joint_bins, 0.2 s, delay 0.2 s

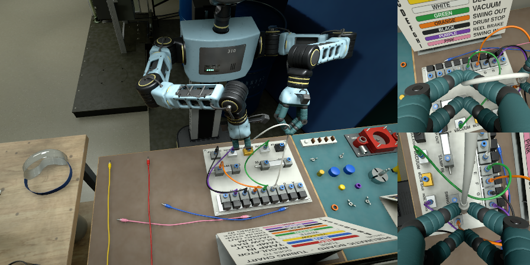R joints 97 18 -70 75 94 -97 67, 536 -18 1116, 10 26 -96, 98 -16 6, 5, tips 19 -10 131, 19 11 131, -19 5 130, -19 -5 130. L joints 120 42 -90 102 -90 81 -42, 544 119 1187, 56 -14 -82, -25 -97 0, 0, tips 19 5 131, 19 -6 131, -19 -6 130, -19 6 130. Torso joints 682. Base. Camera 929 -250 1786, -56 11 -82, 16 99 3

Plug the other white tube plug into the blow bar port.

128 128 128 128 128 128 128 0 128 130 126 128 126 125 128 125 125 128 131 125 128 128 128 128 128 128 128 0 129 129 129 128 126 129 128 126 129 128 130 129 128 128 128 128
